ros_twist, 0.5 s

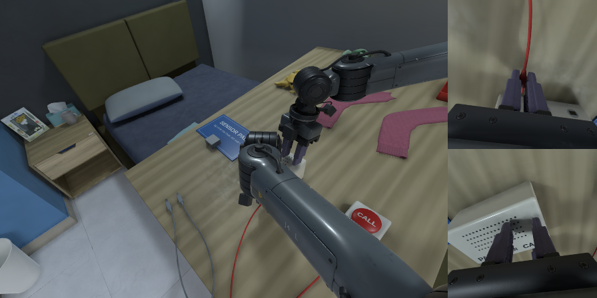R 276 -38 107, 6 19 -98, -94 34 0, 32. L 296 94 42, 0 1 -100, 99 -13 0, 12. Base. Camera 147 359 559, 50 -51 -70, -80 -58 -15

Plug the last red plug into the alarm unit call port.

right_twist: {linear: {x: 0.000, y: 0.000, z: 0.000}, angular: {x: 0.00, y: 0.00, z: 0.00}}
right_gripper: {position: 0.032}
left_twist: {linear: {x: -0.004, y: -0.018, z: 0.000}, angular: {x: 0.00, y: 0.00, z: 0.00}}
left_gripper: {position: 0.000}
cmd_vel: {linear: {x: 0.000, y: 0.000}, angular: {z: 0.000}}
